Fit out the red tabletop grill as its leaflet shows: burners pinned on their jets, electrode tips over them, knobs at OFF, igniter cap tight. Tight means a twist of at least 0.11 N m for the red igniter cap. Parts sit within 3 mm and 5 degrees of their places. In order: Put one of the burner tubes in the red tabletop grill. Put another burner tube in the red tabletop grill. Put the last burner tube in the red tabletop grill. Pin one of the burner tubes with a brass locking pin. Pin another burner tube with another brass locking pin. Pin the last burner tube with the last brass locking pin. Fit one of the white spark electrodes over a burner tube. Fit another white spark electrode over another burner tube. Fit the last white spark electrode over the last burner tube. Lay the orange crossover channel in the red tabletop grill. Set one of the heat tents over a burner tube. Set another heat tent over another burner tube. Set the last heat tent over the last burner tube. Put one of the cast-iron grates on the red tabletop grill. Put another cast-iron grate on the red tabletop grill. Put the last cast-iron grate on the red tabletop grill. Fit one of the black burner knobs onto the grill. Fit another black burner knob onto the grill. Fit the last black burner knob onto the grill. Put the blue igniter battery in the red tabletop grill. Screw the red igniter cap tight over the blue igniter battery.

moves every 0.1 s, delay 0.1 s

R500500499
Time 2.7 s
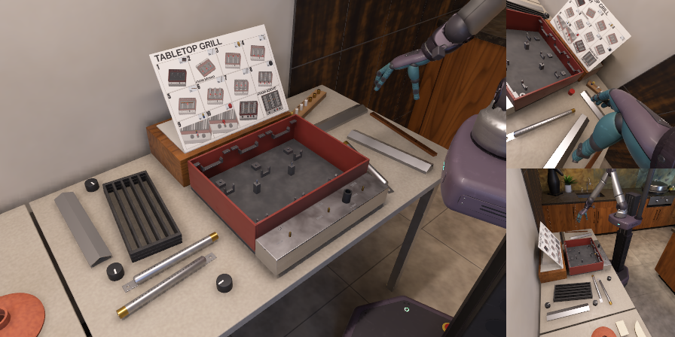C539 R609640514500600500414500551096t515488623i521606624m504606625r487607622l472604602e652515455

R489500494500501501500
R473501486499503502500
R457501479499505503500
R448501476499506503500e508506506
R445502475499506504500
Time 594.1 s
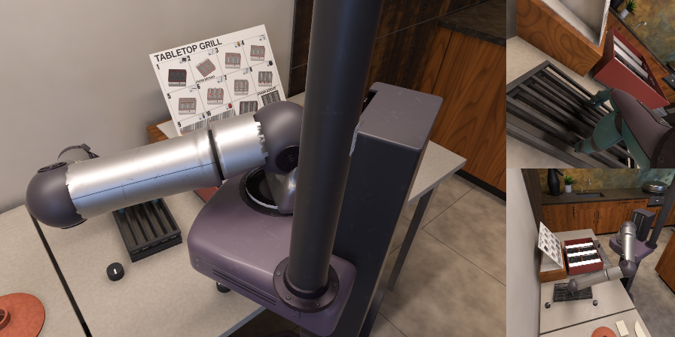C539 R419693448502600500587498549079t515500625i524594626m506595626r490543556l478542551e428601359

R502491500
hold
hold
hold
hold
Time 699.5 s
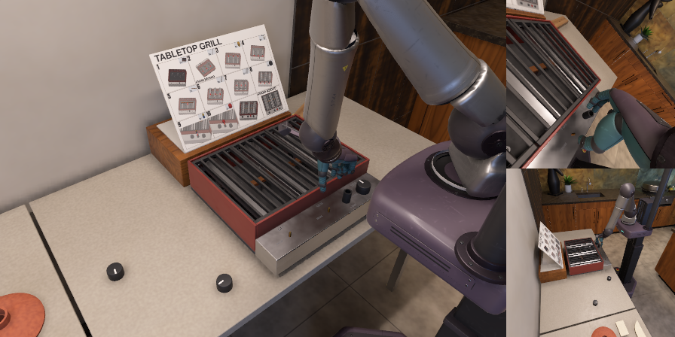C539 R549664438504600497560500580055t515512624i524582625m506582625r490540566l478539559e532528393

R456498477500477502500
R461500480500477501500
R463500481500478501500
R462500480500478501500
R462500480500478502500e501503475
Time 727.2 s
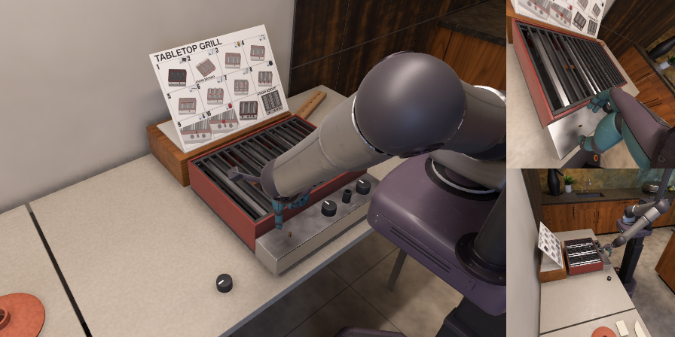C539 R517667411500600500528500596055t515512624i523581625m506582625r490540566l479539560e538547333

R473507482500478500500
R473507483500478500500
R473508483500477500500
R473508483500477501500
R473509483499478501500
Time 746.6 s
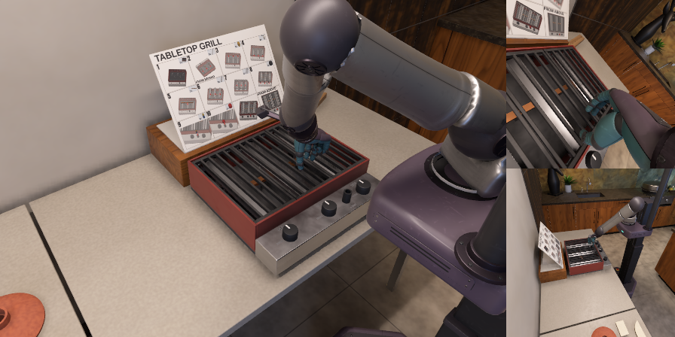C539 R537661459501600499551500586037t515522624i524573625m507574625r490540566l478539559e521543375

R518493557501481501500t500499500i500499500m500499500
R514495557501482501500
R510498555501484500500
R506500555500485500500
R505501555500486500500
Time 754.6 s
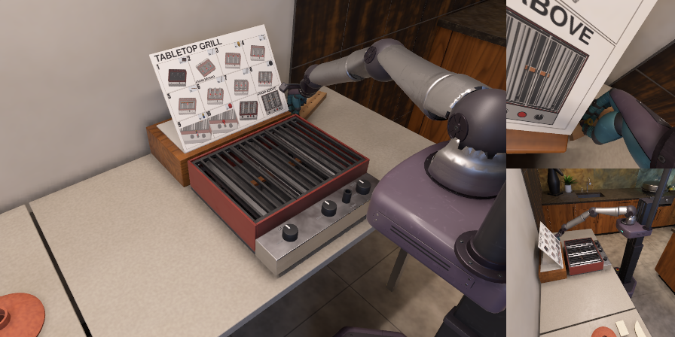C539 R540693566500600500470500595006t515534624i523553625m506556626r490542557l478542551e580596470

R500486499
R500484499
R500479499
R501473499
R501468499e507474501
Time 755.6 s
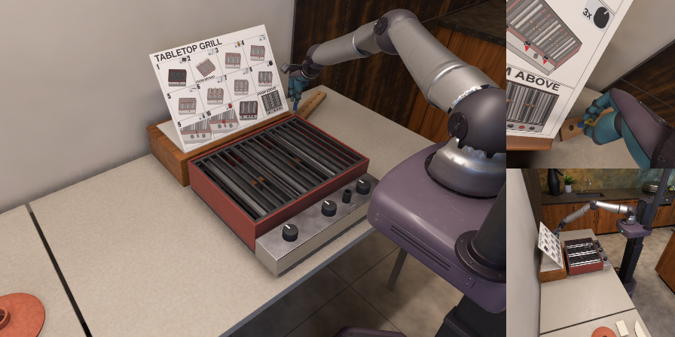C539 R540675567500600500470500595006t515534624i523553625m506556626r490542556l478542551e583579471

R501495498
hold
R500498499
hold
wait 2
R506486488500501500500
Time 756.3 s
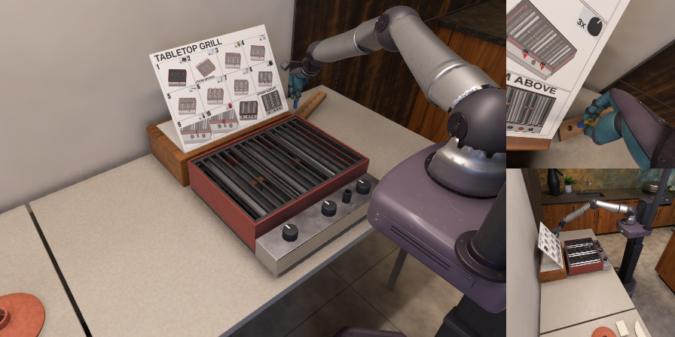C539 R540674567500600500470500595006t515534624i524553625m506556626r490543556l478542551e583578471

R512473477500502500500
R517461468500503500500
R517460463500503500500
R514468458500506500500t499510497m499492496
R510479454500510500500t499511497i499497499m499491496
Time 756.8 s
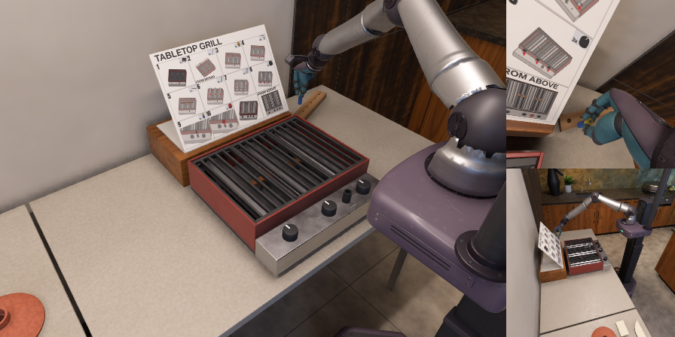C539 R544664559500600500472500596006t515534624i524553625m506556626r490543556l478542551e585560467

R508488450499513500500t499513496i499496499m499491495
R509491449499514499500
R510492450499515499500m500490496
R510492450500515499500m500490496
R509493450500515500500
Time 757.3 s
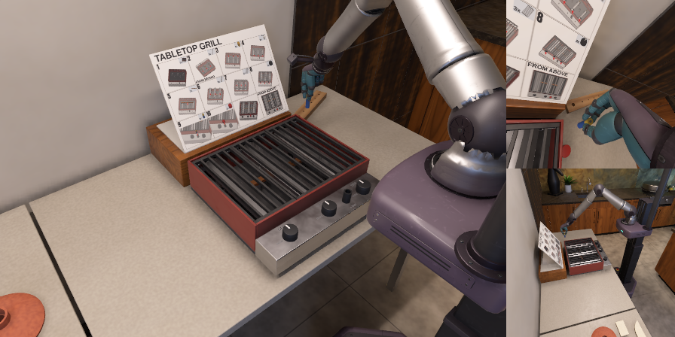C539 R548658540500600500488500599005t514535624i524552625m506556625r490543556l478542551e569541455

R509493450500514500500
R509493450500514500500
R508493450500515500500
R508496447500517499500
R509498443500518499500
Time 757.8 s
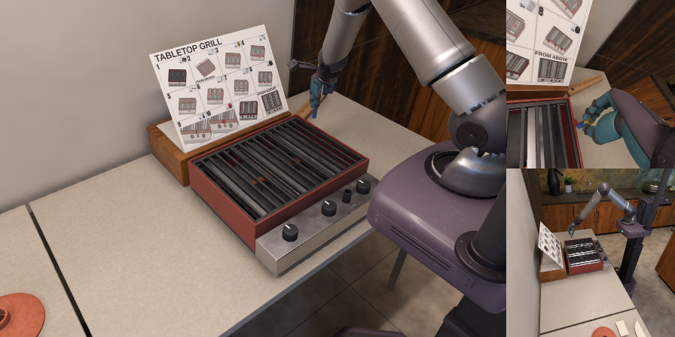C539 R551656518499600500510500599005t514535624i524552625m506556626r490543556l478542551e546534434

R510500441500520499500
R512500441500520500500
R512499441500521500500
R512499441499521500500
R512500440499521499500
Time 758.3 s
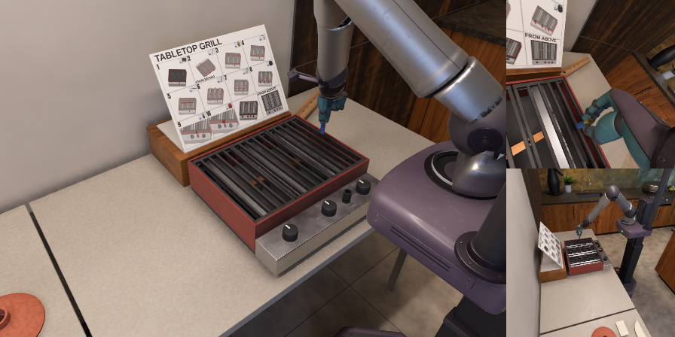C539 R554656496500600500534500594005t514535624i524552625m506556626r490543556l478542551e534534416

R512501440499521499500
R512502440500520499500
R512502439500521500500e490503451
R513503438500521500500e494501452
R514503439499521500500t500511496i499498499e498500455
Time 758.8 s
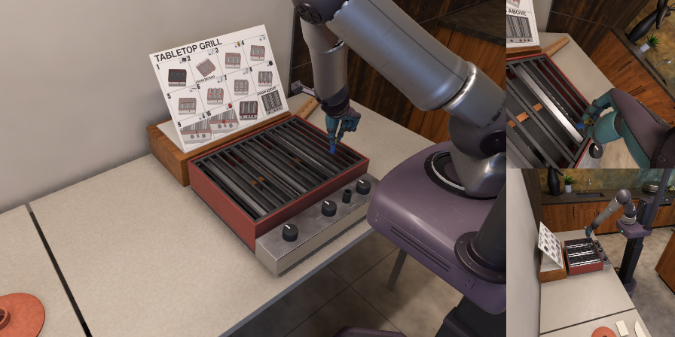C539 R559656470500600500562500578004t514535624i524552625m506556626r490543556l478542551e525536391

R514506446499519501500t501513496i499497499m499489494e499501465
R515509455498517502500
R515511461498516502500
R514512466498515502500t500511497m500491495
R510514475498511502500t499507498i499498499m501492496
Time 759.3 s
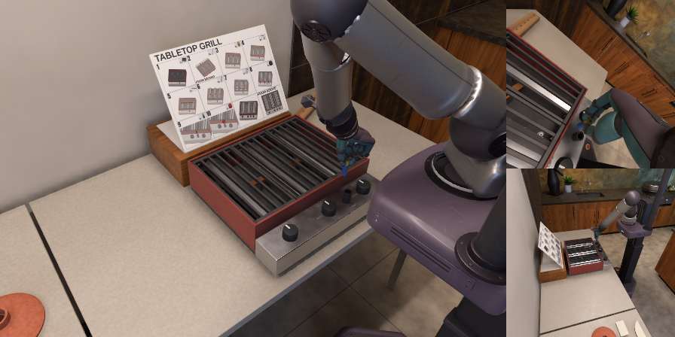C539 R564659450498600499580502560004t515535624i524553625m505555625r490543556l478542551e525537381

R506515486
R503513495t499508497
R501508500
R501503501500500500500
hold
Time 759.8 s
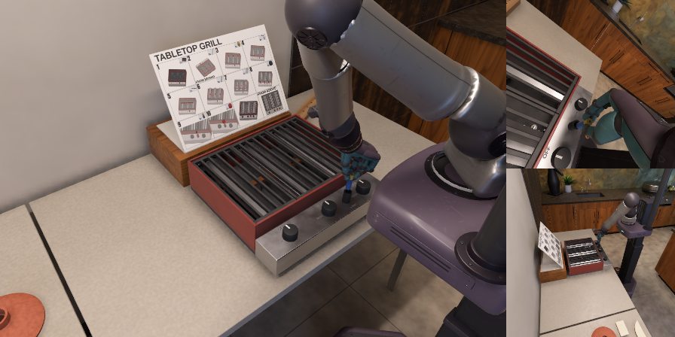C539 R565664445497600498584504554006t514534624i524553625m507555625r490543556l478542551e523539383

hold
hold
hold
R502500500
R503500501
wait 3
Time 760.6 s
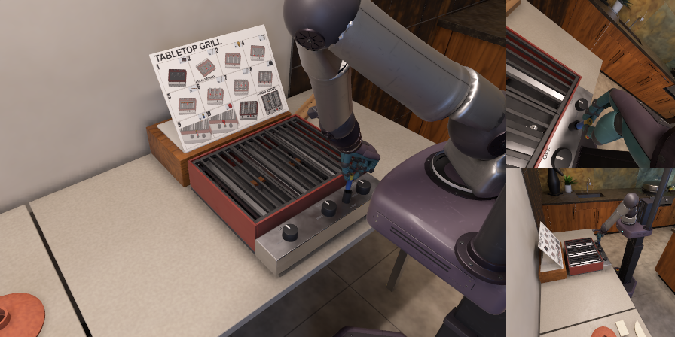C539 R566664445497600498584504554006t514533624i524553625m507555625r490543556l478542551e523540383

hold
R501502500501500500500t501510497
R502504500501500499500
R502505500502500499500
R502505500502500498500
R502504501
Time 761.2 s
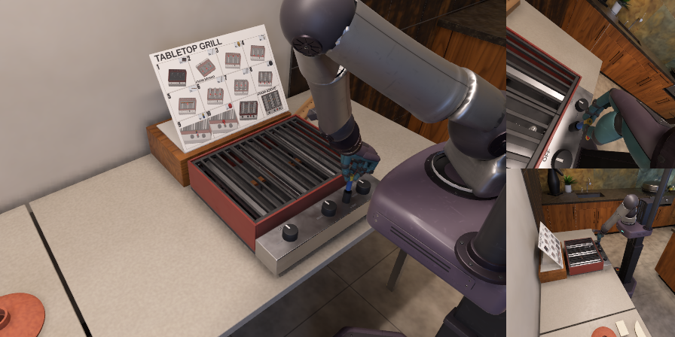C539 R566666445498600500584502554006t515534624i524553625m507555625r490543556l478542551e521542382

R502504501501500499500
hold
R502502500501500500500
R502500500
hold
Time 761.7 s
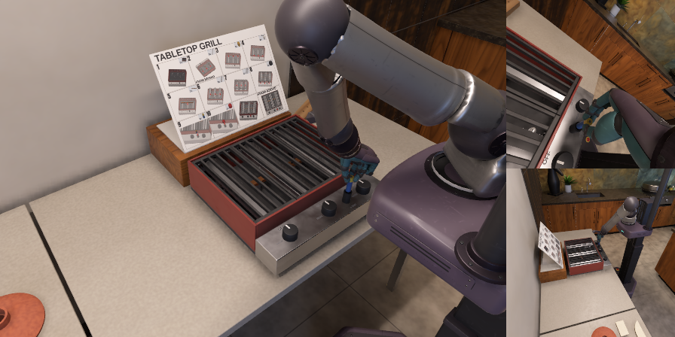C539 R566667446499600501584500554006t515534624i524553625m507555625r490543556l478542551e520544381

hold
hold
R501500499
R501501499
hold
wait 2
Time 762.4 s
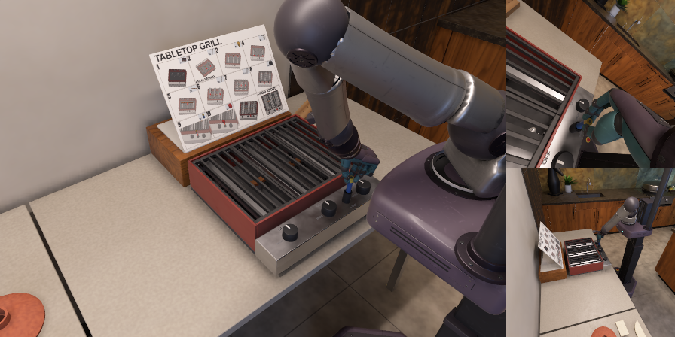C539 R566667446499600502584500554006t515534624i524553625m507555625r490543556l478542551e520545381

R501499500
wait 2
R501500499
hold
R501502499
R501502499
R501503500
R501504500
hold
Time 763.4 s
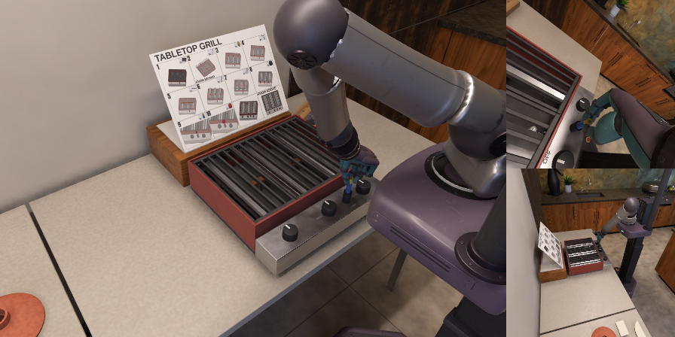C539 R566668445499600502584500554006t515534624i524553625m507555625r490543556l478542551e519546381

hold
hold
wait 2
R502503500
R502505500
R501508500
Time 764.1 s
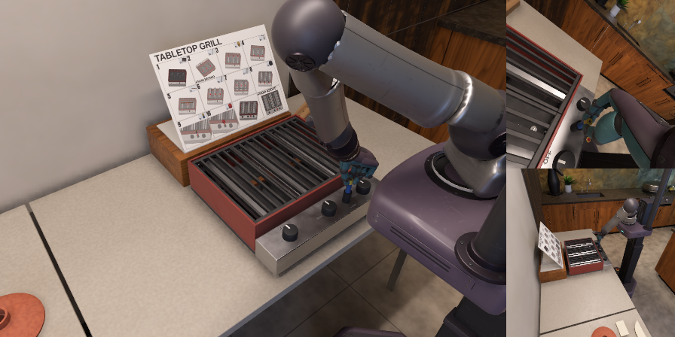C539 R566669445499600502584500554006t515534624i524553625m507555625r490543556l478542551e519547381

R501508500
R501509500
R501508500
R501509500
R501509499
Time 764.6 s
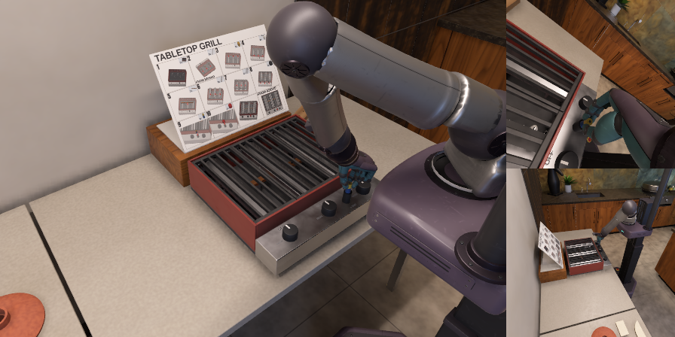C539 R566673445499600502584500554006t515534624i524553625m507555625r490543556l478542551e517550383

R501508500
R501506500
hold
R502502500
hold
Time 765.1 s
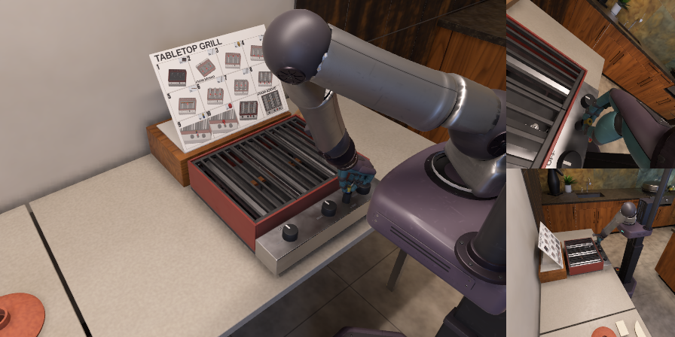C539 R566675445499600502584500554006t515534624i524553625m507555625r490543556l478542551e516553384

hold
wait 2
R502501499t500508498i500498500m499494497
Rt500503499i500499500m500498499
Rt500499500i500501500m500501500
Rt500497500i500503499m500503500
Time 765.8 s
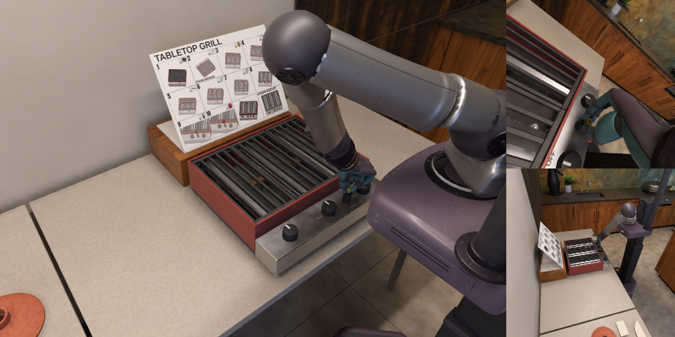C539 R566676445499600502584500554006t515533624i524553626m507555625r490543556l478542551e516553384

Rt500495500i500506500m500506500
Rt500488500i500517500m500516500r500498503l501498502
Rt500491500i500514500m500517500r500497504l500499503
Rt500497500m500509500r500498507l501498506
Ri500502500m500501500
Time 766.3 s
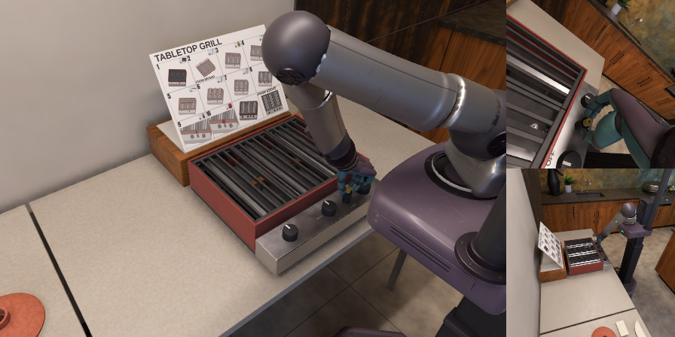C539 R566676445499600502584500554033t515522624i524569625m507571625r490541559l478540553e516553384

Rr500499503l500500503
Rr500500502l500500502
Rr500500502l500500502
Rr500500503
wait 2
R501494500t500499500i500501500m500501500
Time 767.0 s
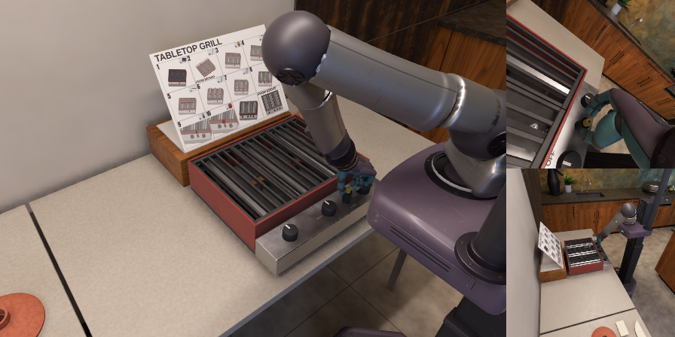C539 R566676445499600502584500554030t515524624i524569625m507570625r490540566l479539559e516553384

R501488500t500498500i500502500m500502500
R501482500
R501481500t500498500i500502500
R501483500
R502487500
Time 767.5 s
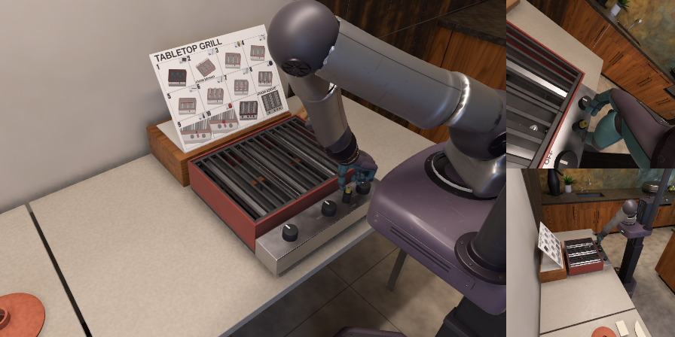C539 R566670445499600502584500554035t515522624i524572625m507572625r490540566l479539559e518548382

R502491500
R501495500
hold
hold
hold
R503495508500495500500t500497500i500503500m500503500
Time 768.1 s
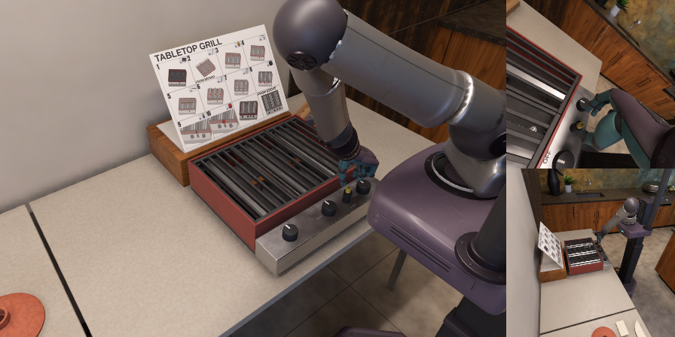C539 R566668445499600502584500554035t515522624i524572625m507572625r490540566l479539559e519546381

R504490517499490500500t500495500i500505500m500505500
R504487524499486499500
R504487527499485499500t500495500i500505500m500505500
R503487527499485499500
R503487527500485500500
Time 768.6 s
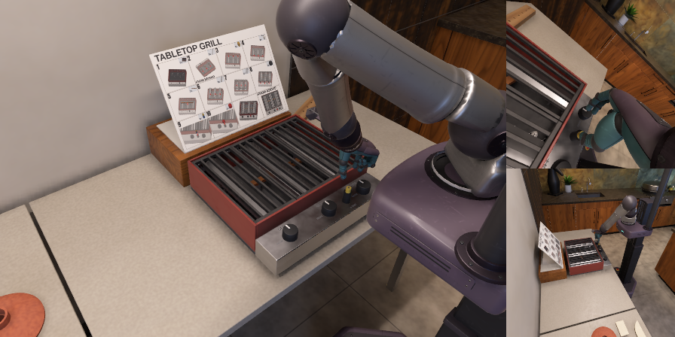C539 R567665452500600500577500564045t514517624i524577625m507577625r490540566l479539559e521543385

R504491531500483500500
R506495535500481500500
R507498538500480500500
R507499539500479500500
R507499539500479501500
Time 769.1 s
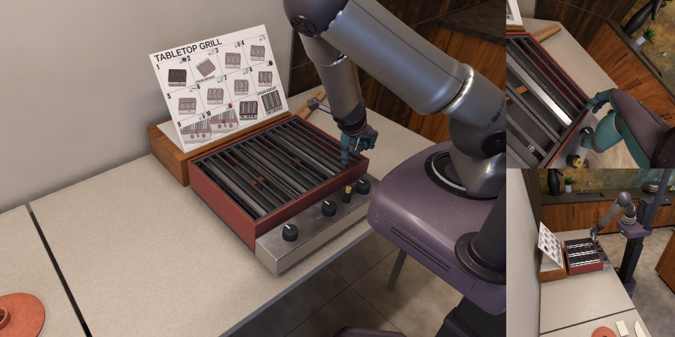C539 R568662464500600499559500581049t514515624i524579625m507579625r490540566l479539559e524539397

R507499539501479501500
R506499539501480501500
R506499538501480500500e517500540
R506499538500479500500e520499541
R506500539500479500500e523499541
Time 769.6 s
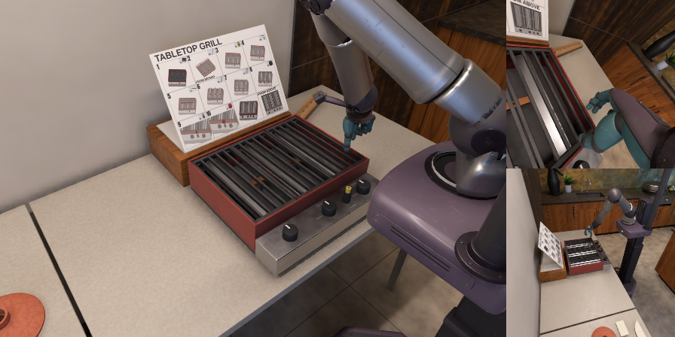C539 R570662480500600500534500594049t514515624i524579625m507579625r490540566l479539559e530538415

R506500539500479500500
R505501539500480501500
R502501537501480501500
R497502535501480501500
R493503532501480500500
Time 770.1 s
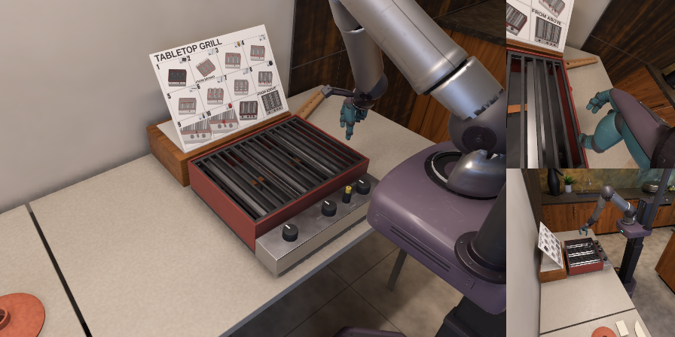C539 R572662498500600499503501600049t514515624i524579625m507579625r490540566l479539559e543538434

R491503530500480500500
R491504530500481500500
R491505531500481500500e521508525
R491505531500481501500e519510524
R491504531500480501500
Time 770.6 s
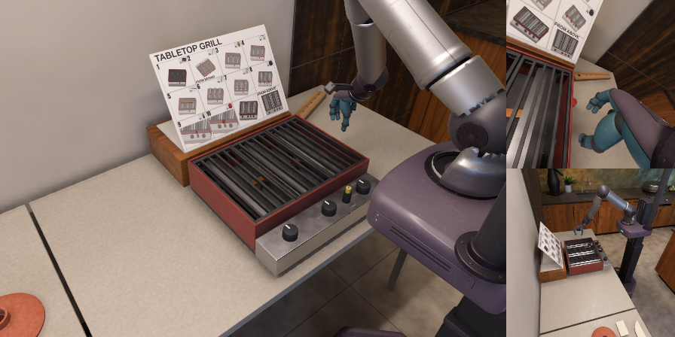C539 R568664509501600500478501598049t514515624i524579625m507579625r490540566l479539559e550539442

R491504530500480501500
R491504530500480500500
R490504530501480500500
R491506529501482500500
R491516523501487501500
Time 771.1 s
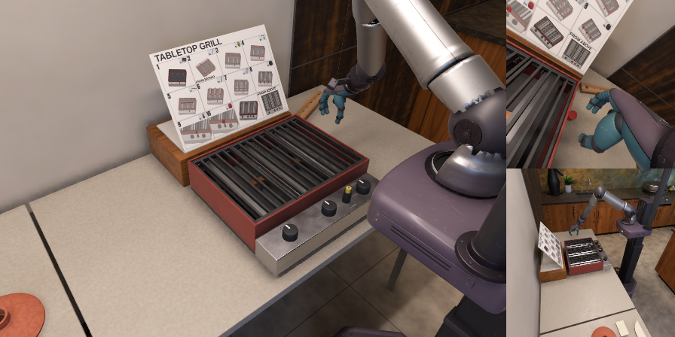C539 R564666522501600499452501588049t514515624i524579625m507579625r490540566l479539559e558544451

R491528517500493501500
R490538513
R491540512
R492536510
R494528507
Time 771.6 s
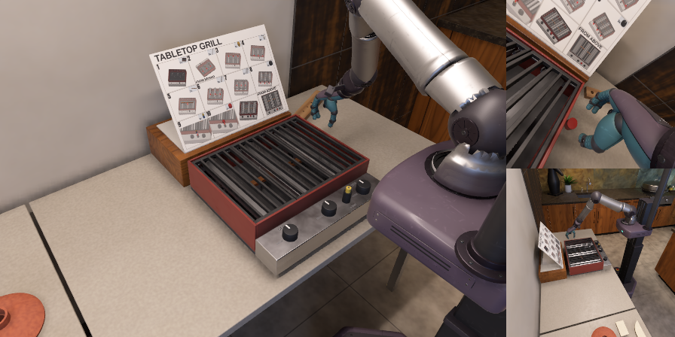C539 R560677530500600499442501581049t514515624i524579625m507579625r490540566l479539559e560556458

R495518505
R497510502
hold
hold
R500500500
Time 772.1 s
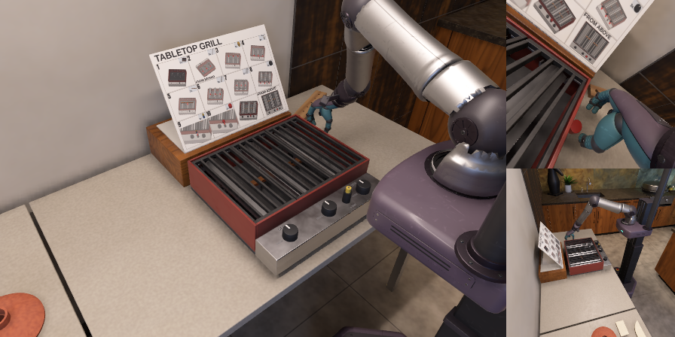C539 R558685532500600500442500581049t514515624i524579625m507579625r490540566l479539559e560563461

hold
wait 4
R500499498
hold
hold
hold
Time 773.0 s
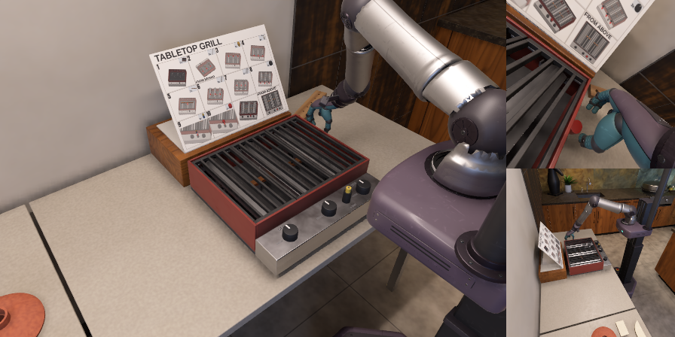C539 R558685532500600500442500581049t514515624i524579625m507579625r490540566l479539559e560563461

hold
R501507499
R501515499i500499500m499499500
R502522499
R502523500
R502523500
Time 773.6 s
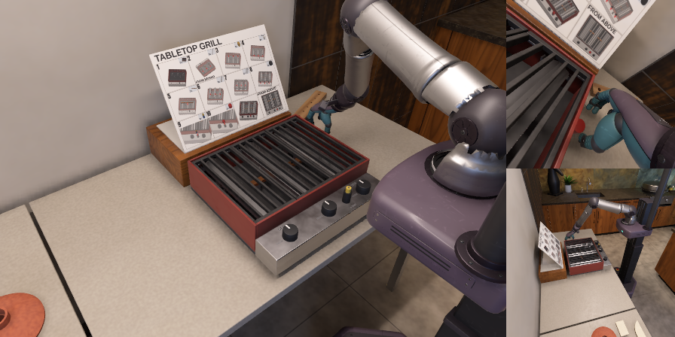C539 R558691532500600500442500581049t514515624i524578625m506578625r490540566l479539559e560568462

R502521499
R501521498
R500519499
R500516499
R500512499
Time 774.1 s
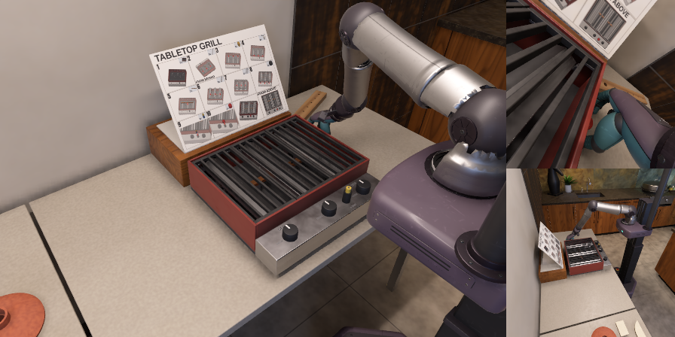C539 R558698532500600500442500581049t514515624i524578625m506578625r490540566l479539559e561574464

R500508499
hold
R500502499
hold
hold
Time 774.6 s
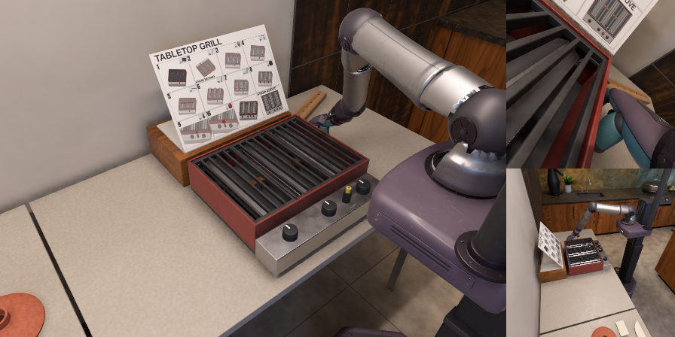C539 R558701532500600500442500581049t514515624i524578625m506578625r490540566l479539559e561577464

hold
R500499500t501502500i500499500m500499500
R501499500t501507500i499496500m500497500r500500498l500500499
Rt500505500i500495500m500495500r499500500l500500501
Rt500504500i500495500
Rt500503500i500495500m500495500r500500501
Rt500503500i500495500m500495500
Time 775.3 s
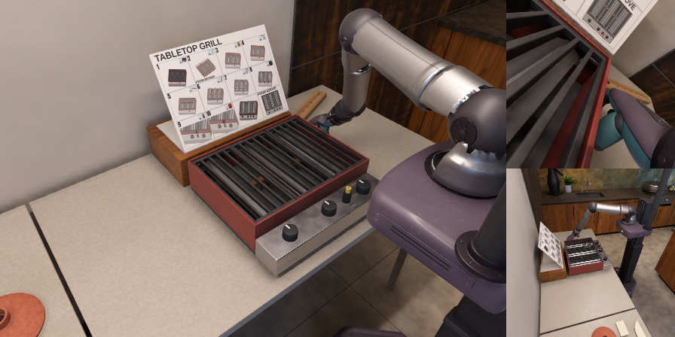C539 R558701532500600500442500581039t515520624i524573625m506573625r490540566l478539560e561577464

Rt500503500i500495500
Rt500503500i500495500m500495500
Rt500504500i500495500m500495500
Ri500495500
Rt500499500i500494500
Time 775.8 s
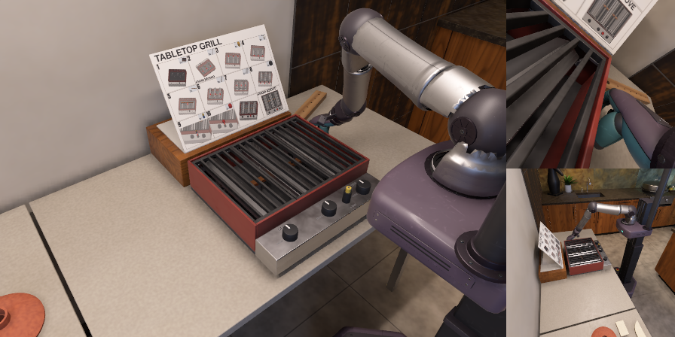C539 R558701532500600500442500581028t515524624i524566626m506567625r490540566l478539560e561577464

Rt500505499i499497499m500498499r500500499l501500499
Rt501513497i499496498m500495498r500500497l501500497
Rt501517496i499496498m500495498
Rt501512497m500496498r500500497
Rt501511498i499494499m500494498r500500497l500500497
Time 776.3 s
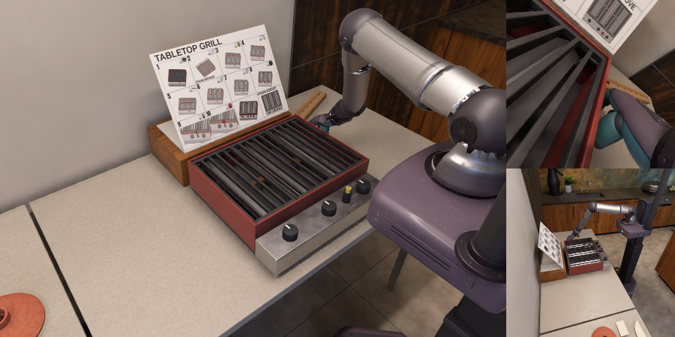C539 R558701532500600500442500581025t515526624i524565625m506566625r490540563l479539557e561577464

Rr500500497
Rt500512498i499493498r500500497
Rr500500497l501501498
Rt500513497l500501498
Rr500501497l500501498
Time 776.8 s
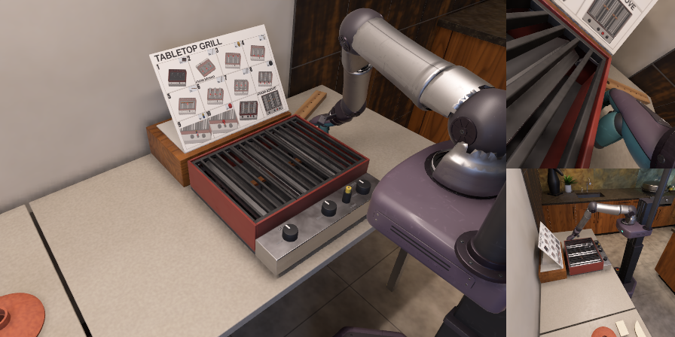C539 R558701532500600500442500581025t515525624i524564625m506566625r490540559l479540554e561577464

Rt501514497m500493498l500500498
Rt501514496l500501498
Rr499501499
R500497499t501515496i499493498m500493497e496501498
R500494499m500492497r500502499
R499490499t501515496
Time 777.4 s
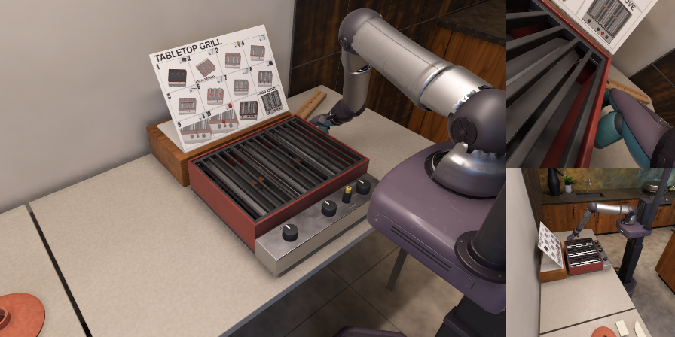C539 R558701532500600500442500581024t515526624i524564625m506566625r490541556l478542551e560577464

R500488499i499492498
R501480500t501516496
R502465501r499501500
R503452502
R504444501
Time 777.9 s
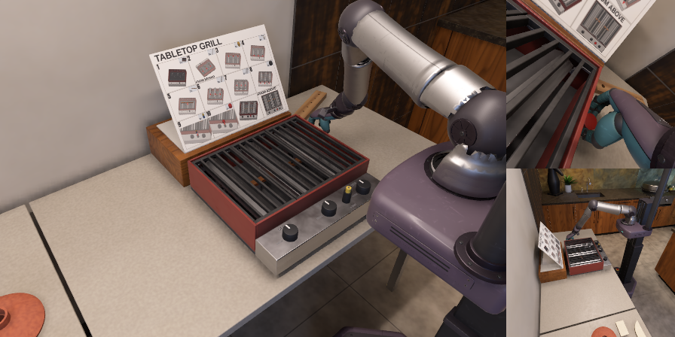C539 R558693533500600500442500581024t515526624i524564625m506566625r490543556l478542551e560572463

R504443501
R502443501
R502447501
R502455501
R502467500
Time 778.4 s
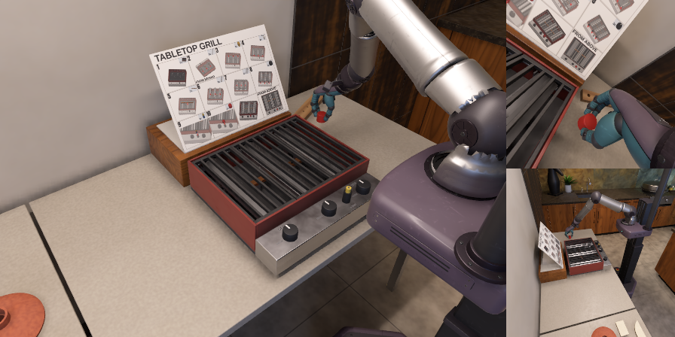C539 R559669534500600500442500582024t515526624i524564625m506566625r490543556l478542551e560552456

R502479500
R501488500
R501494499
hold
hold
